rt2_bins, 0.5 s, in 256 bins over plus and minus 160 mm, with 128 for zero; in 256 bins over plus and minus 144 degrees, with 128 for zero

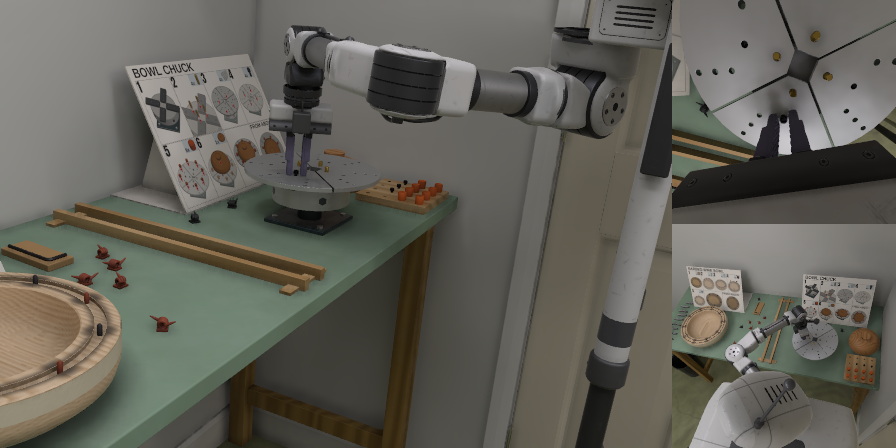R 714 63 119, 3 -3 -100, -86 -52 -1, 15. Base. Camera 92 1239 468, 39 -86 -32, -90 -44 8

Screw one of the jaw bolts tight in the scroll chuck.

0 128 128 128 128 128 128 255 128 128 128
